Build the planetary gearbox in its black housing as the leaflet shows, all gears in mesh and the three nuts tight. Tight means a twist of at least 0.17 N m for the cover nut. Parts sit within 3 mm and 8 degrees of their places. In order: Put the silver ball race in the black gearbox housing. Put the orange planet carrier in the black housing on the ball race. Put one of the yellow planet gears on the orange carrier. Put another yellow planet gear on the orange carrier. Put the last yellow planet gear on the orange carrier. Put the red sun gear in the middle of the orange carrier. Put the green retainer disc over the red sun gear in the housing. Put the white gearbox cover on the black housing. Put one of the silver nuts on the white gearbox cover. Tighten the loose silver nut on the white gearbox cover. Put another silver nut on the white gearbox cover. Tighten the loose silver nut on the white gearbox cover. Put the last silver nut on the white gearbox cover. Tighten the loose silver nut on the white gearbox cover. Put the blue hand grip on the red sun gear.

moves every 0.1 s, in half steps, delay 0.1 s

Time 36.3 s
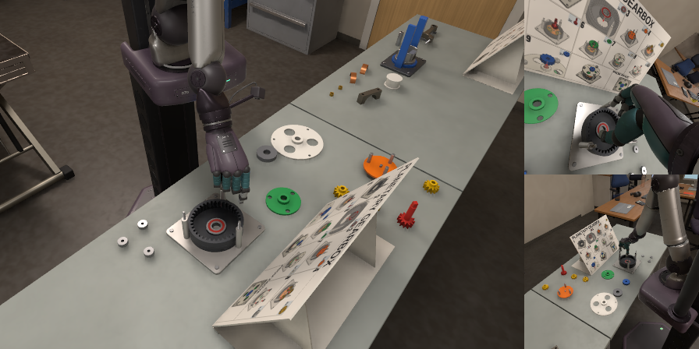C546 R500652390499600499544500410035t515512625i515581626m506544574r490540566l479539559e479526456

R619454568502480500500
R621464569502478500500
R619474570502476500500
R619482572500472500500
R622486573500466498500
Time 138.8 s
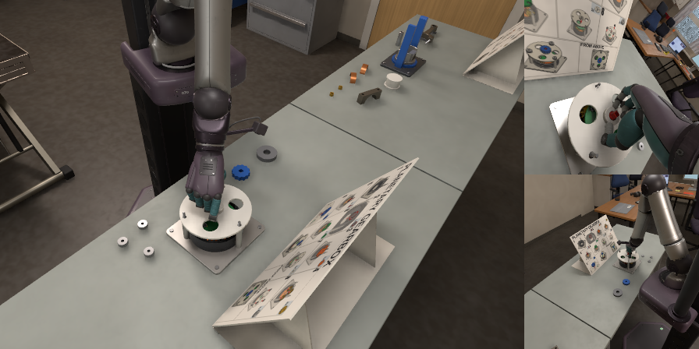C546 R487666383501600500495500400019t516524607i517569608m506545562r490543556l478542551e484533443

hold
R498502502t501507498i501492496
Rt500502500i500497499
R498500502t500499500i500501500
Rt499496500i500503500
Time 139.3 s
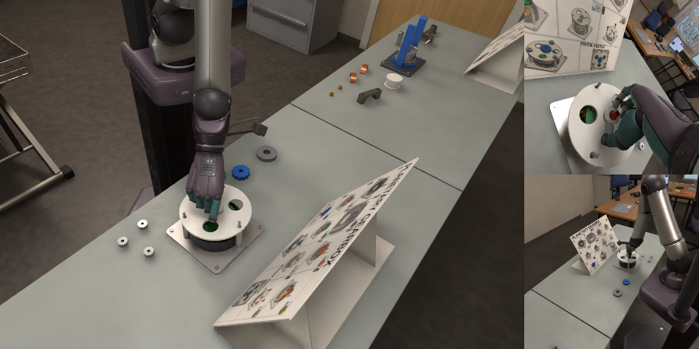C546 R487667383501600500495500400019t517523607i517570608m506545562r490543556l478542551e484533443

Rt499494500i500505500
Rt499493500i499508499m500499505r500498503l500498503
Rt500496500i499506499m500498507r500498506
Rt500499500i499502500m500499509r500499504l501498506
Rr500500502l500500504
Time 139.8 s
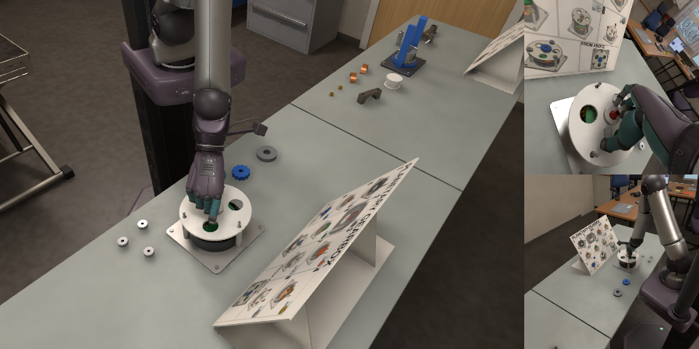C546 R487667383501600500495500400030t516516607i516578607m506543568r490541560l478540554e484533443

Ri500499500m500501506r500500502l500500502
Rl500500502
Rm500501505r500500502
Rr500500502
Rr500500502l501500501
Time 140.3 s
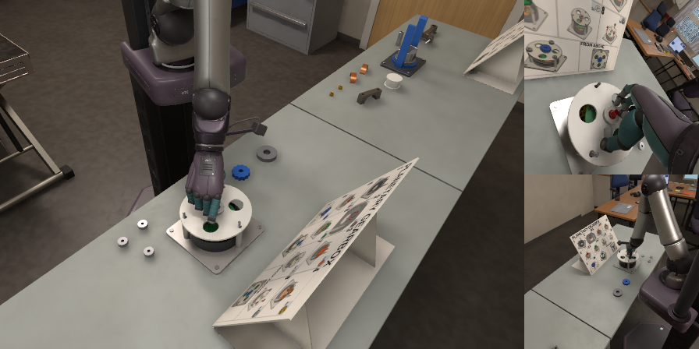C546 R487667383501600500495500400029t516516607i516577607m506544575r490541563l478540558e484533443

Rr500500502
R498488500
R498466498r500499501l500499501
R498444498m500499499r500499501
R496430499m500499498
R487434494
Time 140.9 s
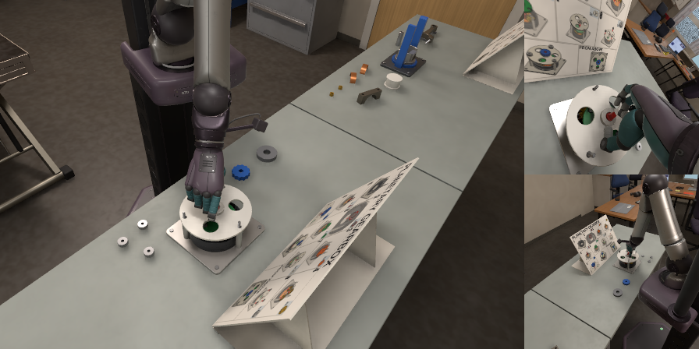C546 R487662383501600500495500400029t516517607i516577607m506544576r490540566l479539560e484531447

R469452484
R448474473500502500500
R424494464
R407512457500504500500
R394528451500506500500
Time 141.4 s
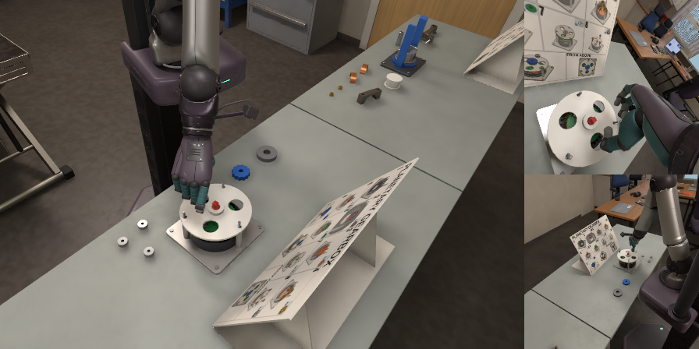C546 R480654379501600500495500400029t516517607i516577607m506543575r490540566l479539560e478527452

R392544449500506500500
R394556451500506500500
R407568461
R423574469500504500500e420554419
R444574478
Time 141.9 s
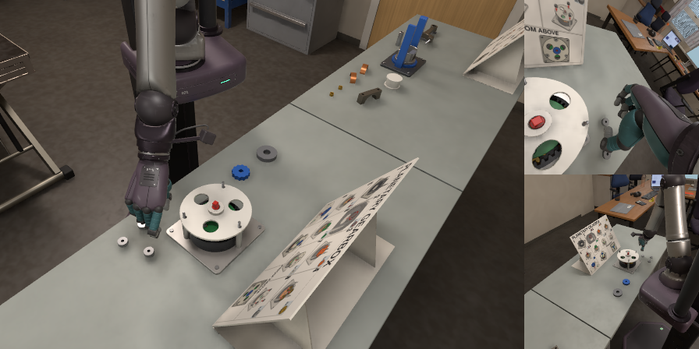C546 R459663369500600500491500400029t516517607i516577607m506543575r490540566l479539560e459532435

R464568487498504500500
R481550493
R492530497
R496512501
R498502502500500500500
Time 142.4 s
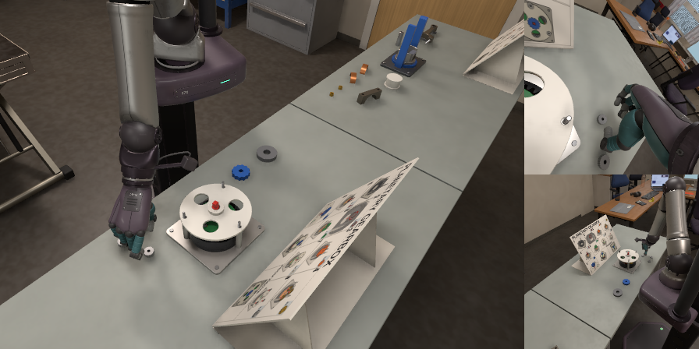C546 R452676366500600500489500401029t516517607i516577607m506543575r490540566l479539560e451541424

hold
hold
R500514502t501505500i501495500
R500528502
R498540502i500498500
R498540500t500504499i500495499m500500498r500500499l500500499
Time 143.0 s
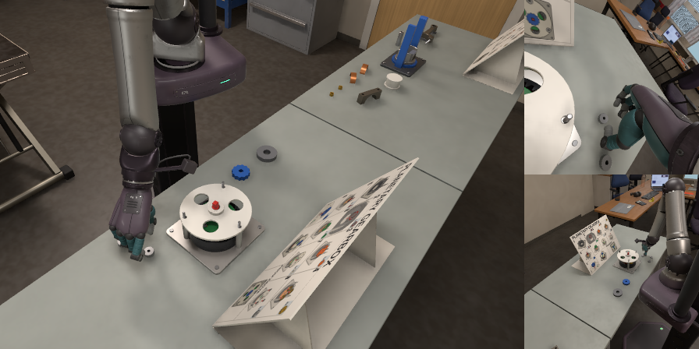C546 R451678366500600500489500401024t516520607i517574608m506543575r490540566l479539560e450543422

R498534500t500501500i500499500m500500499r499500500l501500500
R498526500t500502499i501495499m500500499r500500499l500500499
R498520500t500499500i500501500m500500501r500500501l500500501
R498514502
R498508502
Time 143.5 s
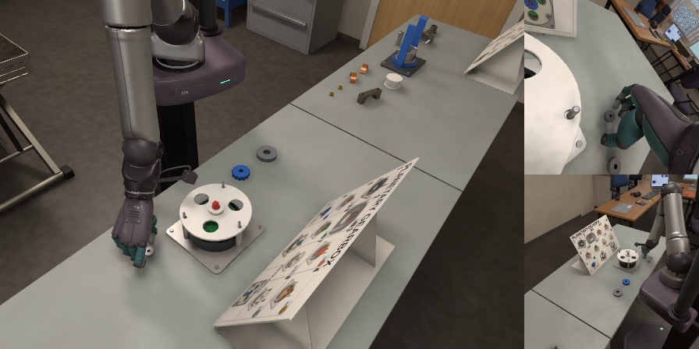C546 R451685365500600500489500401018t517523606i517570607m506543574r490540565l478539559e449549417

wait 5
R500498502
hold
hold
Rt501505500i500496501
hold
Ri501495500
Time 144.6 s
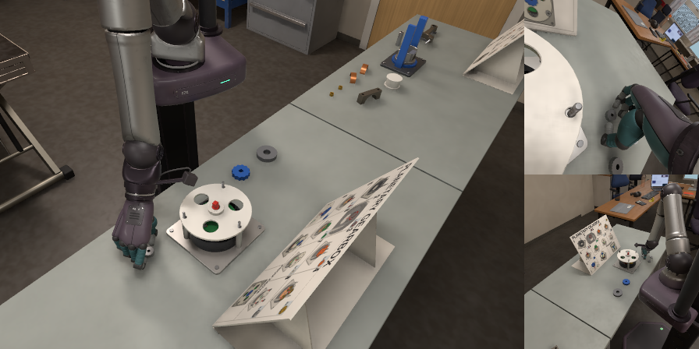C546 R451686365500600500489500401017t517524606i517570608m506543574r490540566l478539560e449550416

Ri501495500
Rt500501500i501495500
Rt500502500i500495500
Rt500503500i500495500
Rt500499500i500499500
Rt500501499i500497498m500500499r500500499l501500499
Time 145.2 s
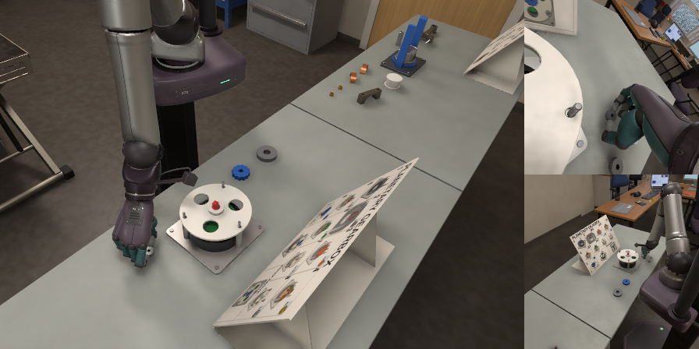C546 R451686365500600500489500401010t517528607i518563608m506543574r490540566l478539560e449549416

R500500502t500504498i501495497m500500497r500500497l501500497
Rt500507498i501494497
Rm500500497r500500497l501500497
Rt501506498i502493497m500500497r500500497l501500497
Ri501493497m500500497r500500497
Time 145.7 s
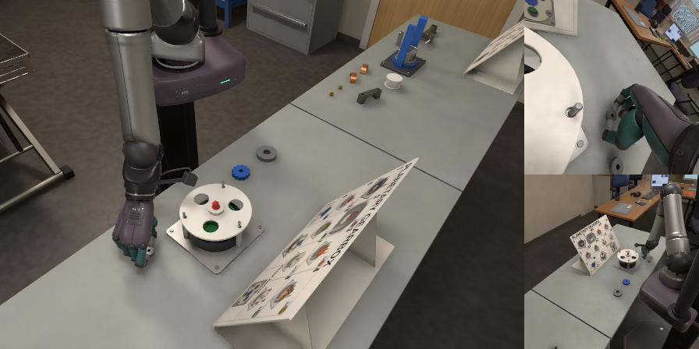C546 R451686365500600500489500401009t517529606i518562608m506543571r490540563l479539557e449550416

Rm500500497r500500497l500500498
Rm500500497r500500497l500500498
hold
Rm500500497r500501498l500501498
R500496502
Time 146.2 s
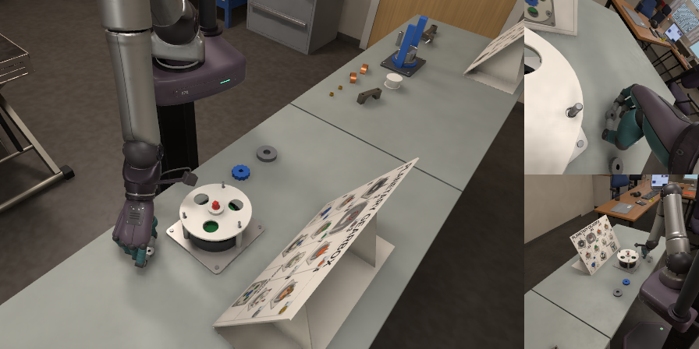C546 R451686365500600500489500401008t518530606i518562608m506543566r490540559l479539553e449550416

R500476502500498500500
R503450504500496500500t500505497m500501498r499501499l500501499
R509418507500488500500
R520398513500480500500
R535388521500470500500m500501500r500501499l500501499
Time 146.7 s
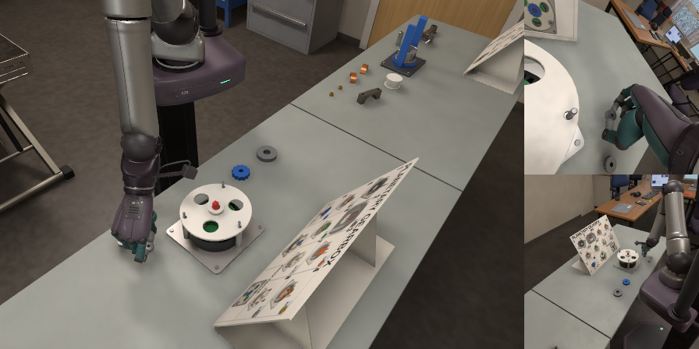C546 R452680366500600500491500400008t518530606i518563608m506544563r490541557l478541552e449544421

R549390531500462500500
R560406538500462500500
R565426541500466500500
R566454539500474500500
R560480536502480500500
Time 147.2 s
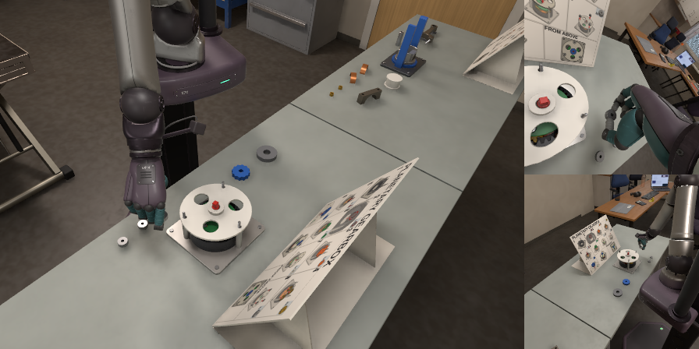C546 R462659371500600500515500401009t518530606i518563608m506545563r490542556l478542551e446530439

R542506524
R522522513
R507522507500498498500
hold
hold
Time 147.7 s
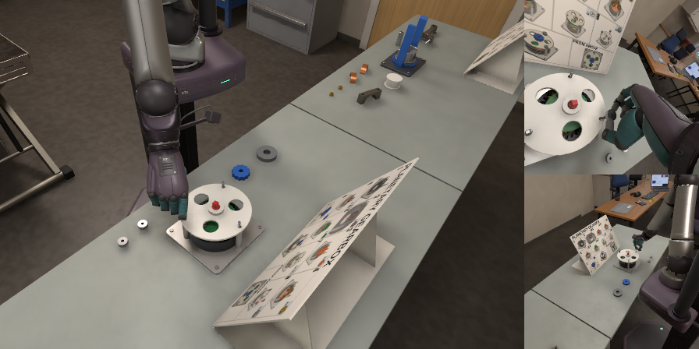C546 R470659376500600501524501403009t518530606i518563608m506545563r490542556l478542551e448529441

hold
hold
R503500504
R503500508
R503498510
hold
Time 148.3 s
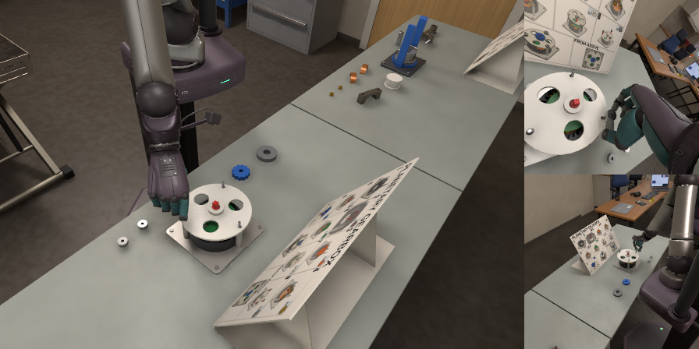C546 R470660376500600500524500403009t518530606i518563608m506545563r490542556l478542551e448530440

R501498504
hold
hold
R498500500
R498502500t499505497i502492496r500501500
R498506500
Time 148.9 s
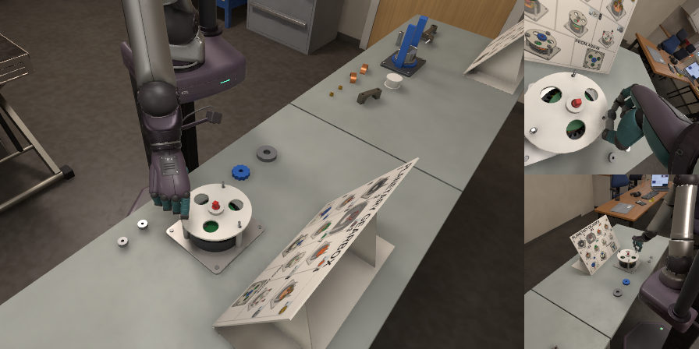C546 R471660377500600500524500403009t518530606i518563608m506545563r490542556l478542551e448529440

R498506500
R498508500
R498508500
R498510502
R500512502
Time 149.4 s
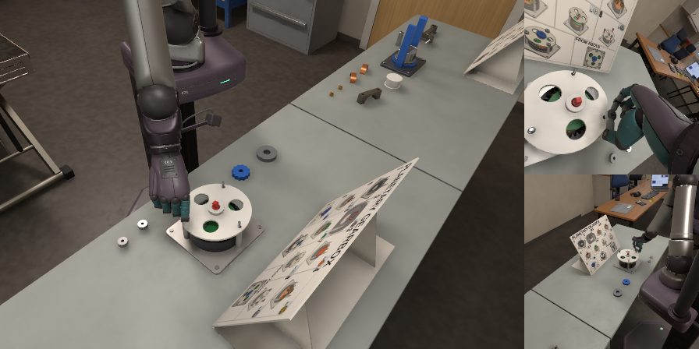C546 R470662377500600500524500403009t517530606i519563608m506545563r490543556l478542551e448530439

R501514504
R501514504
R499512504
R499510504
R499508504
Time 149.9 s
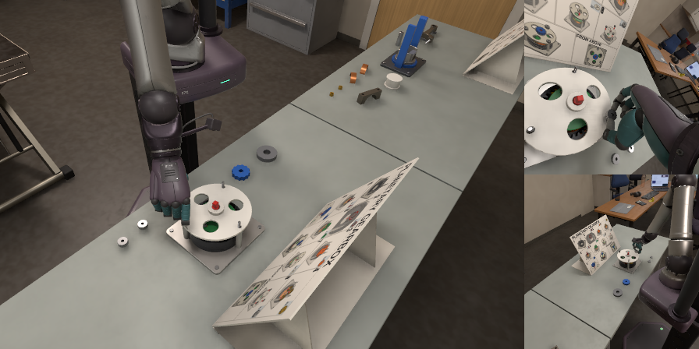C546 R470664377500600500524500403009t517531606i519563608m506545563r490543556l478542551e448532436

hold
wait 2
Rt500503499i500498499m500500501r500500501l500500501
Rt500498500i500504500m500500502r500499502l500499502
Rt499497500i502504500m500500503r500499503
R500500502t495498500i506502500l501499502
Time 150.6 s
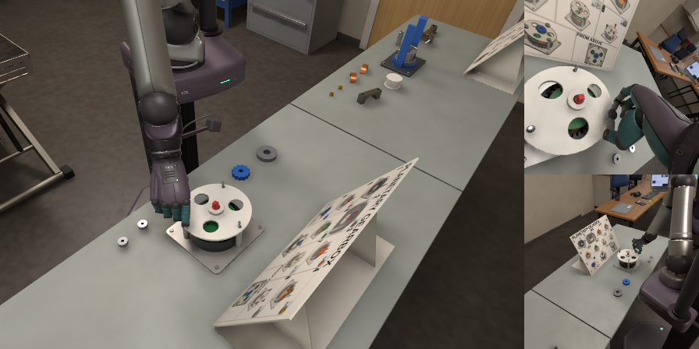C546 R470665377500600500524500403011t516530606i518566608m506545564r490542558l478541552e448533435

Rt490501500i509498500m500500502r500500502
Rt488503500i510496500m500500502
Rt492504500i506495500r500500501l500500501
Rt498505499i501495499m500500502r500500501
Rt504507499i497493498l500500501
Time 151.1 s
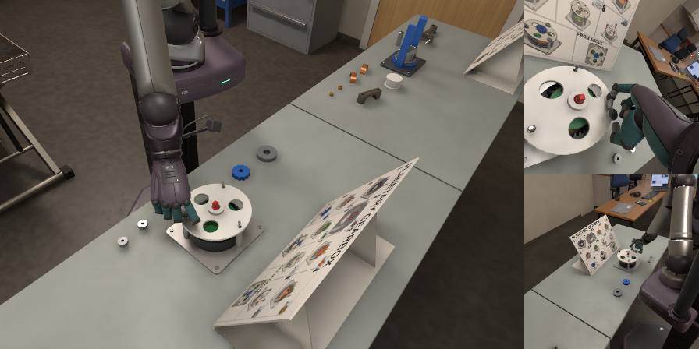C546 R470665377500600500524500403007t504532606i530563608m506545568r490542560l478540554e448533435

Rt506508499i496492498r500500501
Rt505505499i496494498
Rt505504499i496495498r500500501
Rt506503498i495496497l500500501
Rt507503498i495496497m500500501
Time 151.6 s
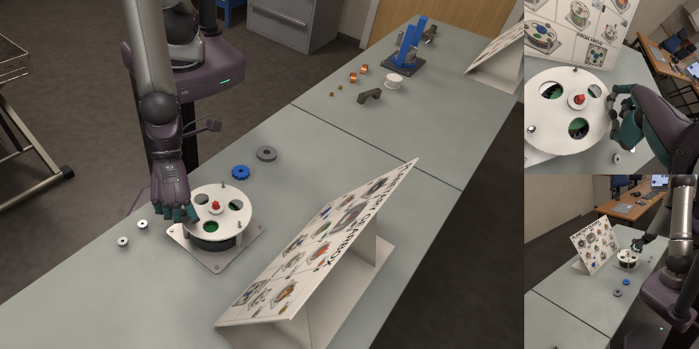C546 R471665377500600500524500403003t507535606i528560609m506545569r490542562l478540555e448533435

Rt508503498i494496497
Rt508503497i494495497
Rt508503497i495494497
Rt507504497i496493497
hold
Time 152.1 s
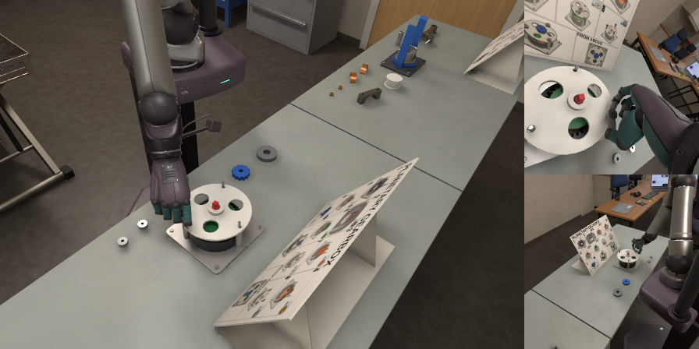C546 R470665377500600500524500403007t515533606i520564609m506545570r490542562l478540556e448533435

Rt502498499i498500499
Rt501497499i499503499
Ri500504500
Rt497498500i504502500
Rt491500501i509499500r500500501
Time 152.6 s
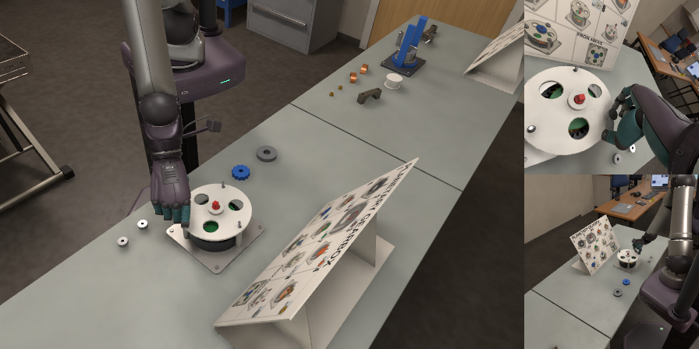C546 R471665377500600500524500403012t518529605i517567608m506545570r490542562l478540556e448533435

Rt487502501i512496500
Rt488504500i509495500
Rt495505499i504495499
Rt501506499i498493499
Rt505508499i495492498
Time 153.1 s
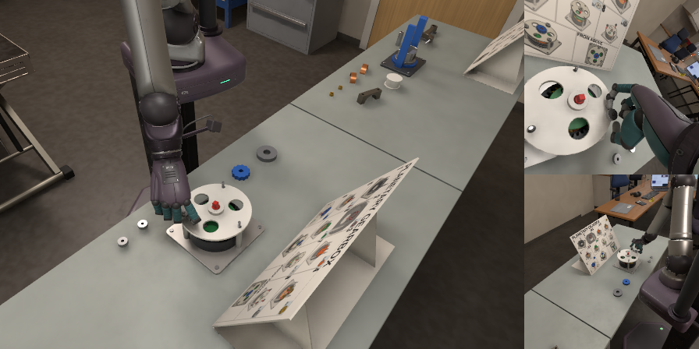C546 R470665377500600500524500403006t504533606i530562608m506545570r490542563l478540556e448533435

Rt506506499
Rt505504499
Rt506503498i496495497
Rt507503498i495496497
Rt507503498i494496497
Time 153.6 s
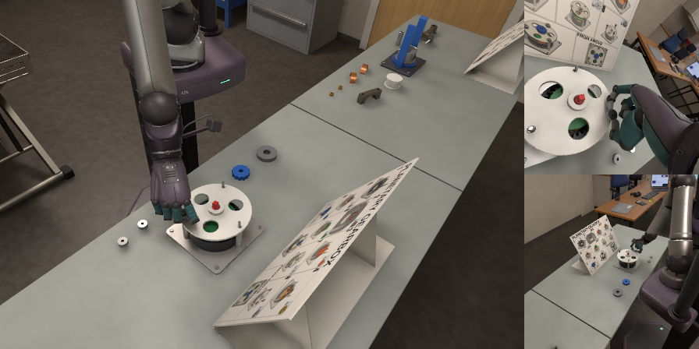C546 R471665377500600500524500403004t507534606i528561609m506545570r490542563l478540556e448533435

Rt508503498i494495497
Rt508503497i495494496
Rt507504497i495493497
Rt506504497i497493497
Rt503499499i498499499
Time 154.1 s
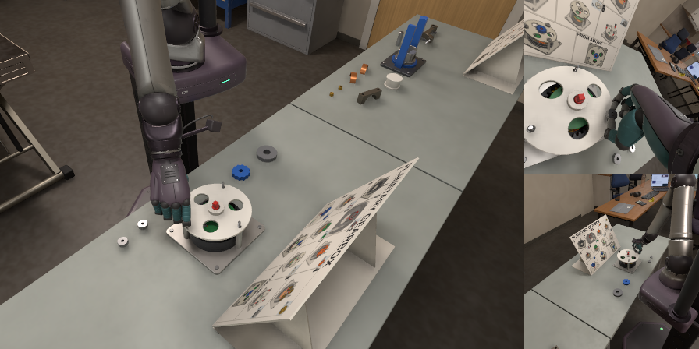C546 R470665377500600500524500403008t516532606i518564609m506545570r490542563l478540556e448533435

Rt502498499i500502499
Rt501497499i500504499
Rt498498500i502503500
Rt493499500i506501500
Rt488501500i511497500
